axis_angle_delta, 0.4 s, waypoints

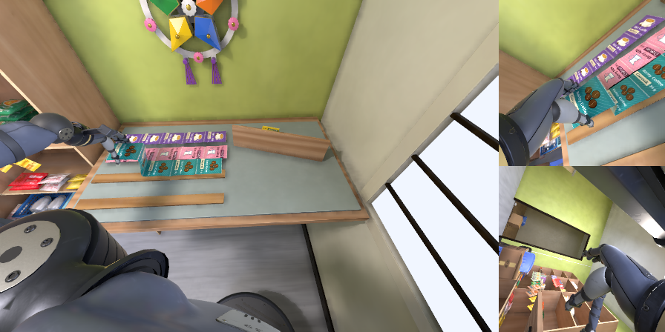R -10 203 -26, 7 100 0, -94 7 33, 96, tips 15 -12 123, 21 106 124, 4 106 125, -13 107 122, -28 104 102. L 338 654 141, 1 1 -100, -88 -48 -1, 77, tips 15 -17 128, 21 -109 122, 4 -108 124, -12 -110 121, -27 -93 108. Base. Head 26 49. Camera 120 34 604, 60 29 -75, 44 -90 0

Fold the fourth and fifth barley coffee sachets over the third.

right position: 0.0 0.0 0.0; thumb: 0.0 0.0 0.0; index: 0.0 0.0 0.0; middle: 0.0 0.0 0.0; ring: 0.0 0.0 0.0; little: 0.0 0.0 0.0
left position: 3.2 -5.7 -5.1; rotation: -0.97 -0.25 -0.04 0.3; gripper: 6.1; thumb: 0.0 -3.3 -0.4; index: 0.0 1.4 0.4; middle: 0.0 1.2 0.1; ring: 0.0 0.2 0.1; little: 0.0 0.0 0.0
base: 0.0 0.0 0.0
